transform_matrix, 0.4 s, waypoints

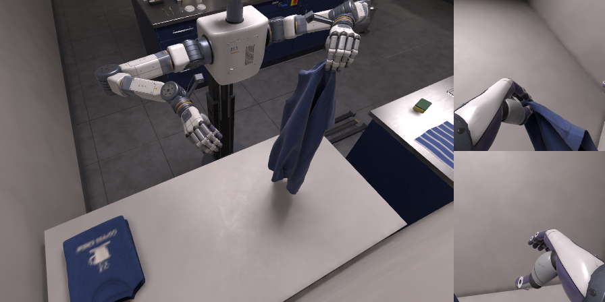R 559 -332 582, 67 47 -57, 74 -41 53, 78, tips 15 1 124, 21 93 125, 4 93 125, -13 93 122, -27 95 107. L 599 2 763, 54 -54 -64, -45 45 -77, 0, tips 14 -49 120, 19 -58 125, 4 -59 125, -12 -52 122, -28 -55 109. Base. Camera 997 -526 1183, -52 27 -81, 46 89 0
right matrix: -0.012 0.741 0.672 0.559 0.782 -0.412 0.468 -0.332 0.623 0.531 -0.574 0.582; gripper: 0.078; thumb: 0.015 0.001 0.124; index: 0.021 0.093 0.125; middle: 0.004 0.093 0.125; ring: -0.013 0.093 0.122; little: -0.027 0.095 0.107
left matrix: -0.707 -0.451 0.544 0.599 -0.707 0.452 -0.544 0.002 -0.001 -0.770 -0.638 0.763; gripper: 0.000; thumb: 0.014 -0.049 0.120; index: 0.019 -0.058 0.125; middle: 0.004 -0.059 0.125; ring: -0.012 -0.052 0.122; little: -0.028 -0.055 0.109
base: 0.000 0.000 0.000

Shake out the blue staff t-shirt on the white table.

right matrix: -0.013 0.740 0.672 0.559 0.782 -0.412 0.468 -0.332 0.624 0.531 -0.573 0.582; index: 0.021 0.094 0.125; ring: -0.013 0.094 0.122; little: -0.028 0.094 0.107
left matrix: -0.708 -0.451 0.544 0.598 -0.707 0.452 -0.544 0.002 -0.001 -0.770 -0.638 0.763; thumb: 0.019 -0.071 0.107; index: 0.019 -0.037 0.116; middle: 0.005 -0.050 0.121; ring: -0.012 -0.053 0.122; little: -0.027 -0.055 0.109
